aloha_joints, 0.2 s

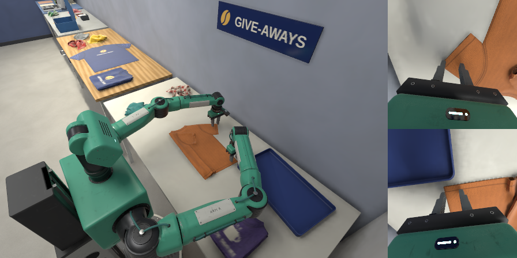R joints 87 20 -88 72 -93 89 -31, 702 -88 30, 0 0 -100, -99 12 0, 34. L joints 92 12 -104 33 102 -84 -76, 822 207 30, 0 0 -100, -99 12 0, 34. Torso joints 505. Base. Camera 71 -511 950, 45 57 -69, 79 -62 0
[1.605, 0.216, -1.808, 0.583, 1.784, -1.471, -1.335, 0.31, 1.515, 0.347, -1.539, 1.255, -1.628, 1.561, -0.545, 0.31, 0.505, 0.000, 0.000, 0.000]

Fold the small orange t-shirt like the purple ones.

[1.599, 0.218, -1.807, 0.586, 1.781, -1.466, -1.333, 0.31, 1.509, 0.345, -1.542, 1.254, -1.633, 1.554, -0.544, 0.31, 0.505, 0.000, 0.000, 0.000]
